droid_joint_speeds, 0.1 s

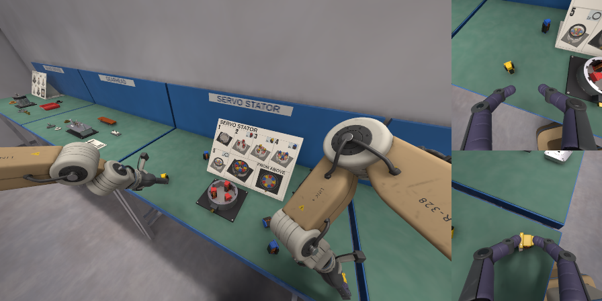R joints 97 -3 -144 122 -72 3 34, 227 -338 55, -9 -64 -77, -99 13 0, 17, tips 0 -17 145, 0 16 145. L joints 100 45 -116 109 -42 -32 -135, 526 259 150, 65 -11 -75, -17 -99 0, 38, tips 0 28 146, 0 -27 146. Torso joints 546. Base. Head -1 37. Camera 106 -1 609, 80 -2 -60, -2 -100 0

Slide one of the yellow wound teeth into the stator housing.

[0.32, 0.09, 0.18, 0.34, -0.07, 0.17, 0.09, 0.98, 0.000, 0.000, 0.000, 0.000, 0.000, 0.000, 0.00, 0.01, 0.00, 0.01, 0.00, 0.00, 0.00, 0.69, 0.000, 0.000, 0.000, 0.000, 0.000, 0.000, 0.000, 0.000, 0.000, 0.00, 0.00, 0.00]
